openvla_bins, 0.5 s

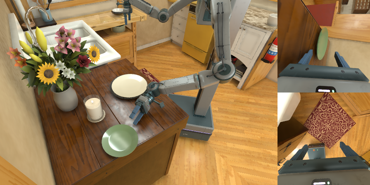R -103 -678 1544, 1 73 69, 22 -67 71, 110. L -26 141 849, -54 76 -35, -19 -52 -83, 75. Camera 1646, -1 -73 -68

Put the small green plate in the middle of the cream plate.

128 128 128 128 128 128 255 111 146 113 128 128 128 175
